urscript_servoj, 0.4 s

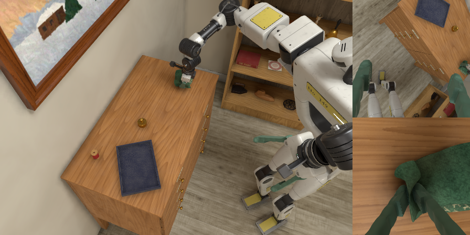R joints 86 82 -84 104 -76 -24 -33, 392 -658 17, 4 -28 -96, -59 -78 20, 6. L joints 164 34 -100 97 -72 44 165, 512 140 536, 18 -42 -89, -9 -91 41, 124. Torso joints 511. Camera 894 367 1242, -24 -54 -81, -91 41 0
servoj([1.5061, 1.4364, -1.4577, 1.8127, -1.3208, -0.4149, -0.5774]) # right
rq_move(243) # right
servoj([2.8562, 0.6015, -1.7421, 1.7010, -1.2532, 0.7718, 2.8825]) # left
rq_move(0) # left
set_torso([0.511])

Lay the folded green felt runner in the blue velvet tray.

servoj([1.5823, 1.3917, -1.5463, 1.7943, -1.3761, -0.4491, -0.5367]) # right
rq_move(244) # right
servoj([2.8575, 0.5985, -1.7416, 1.6985, -1.2539, 0.7726, 2.8830]) # left
